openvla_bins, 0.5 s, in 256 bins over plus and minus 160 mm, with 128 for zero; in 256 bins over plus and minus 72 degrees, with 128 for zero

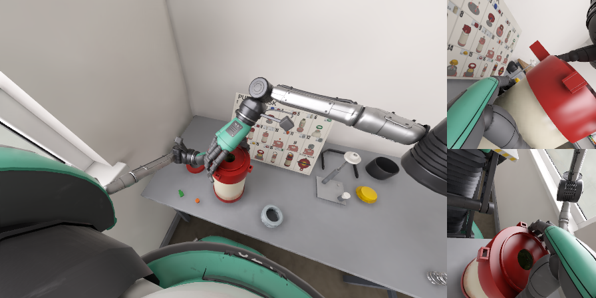R 25 34 481, 0 62 78, -80 47 -37, 96, tips 15 -24 117, 21 126 111, 4 125 114, -13 120 114, -28 105 102. L 11 80 556, 60 61 -51, -80 50 -34, 96, tips 15 17 120, 20 -113 120, 4 -112 123, -13 -111 119, -28 -106 100. Base. Head 19 48. Camera 1344, -2 -61 -79

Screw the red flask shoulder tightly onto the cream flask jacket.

128 130 127 129 158 166 255 128 134 130 128 125 130 128 125 129 128 127 128 128 137 121 128 128 128 128 128 128 255 128 128 128 128 128 128 128 128 128 128 128 128 128 128 128 128 128 128 128 128
